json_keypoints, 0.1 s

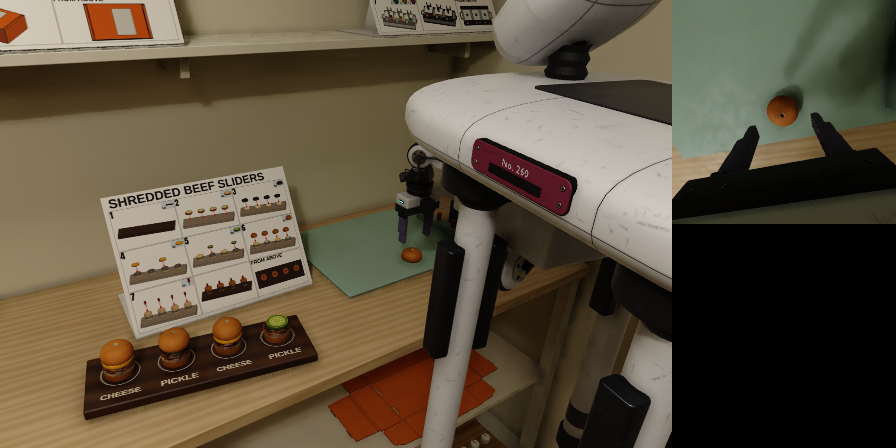R 670 -97 80, 0 0 -100, 21 -98 0, 73. Base. Camera -354 518 673, 84 -32 -43, -35 -94 2
{"arm": {"points": [669.7, -97.8, 200.1, 660.4, -52.2, 80.2, 680.2, -142.7, 80.0]}, "base": [0.0, 0.0, 0.000]}

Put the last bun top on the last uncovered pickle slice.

{"arm": {"points": [670.8, -100.1, 183.4, 661.8, -54.8, 63.4, 681.6, -145.2, 63.5]}}
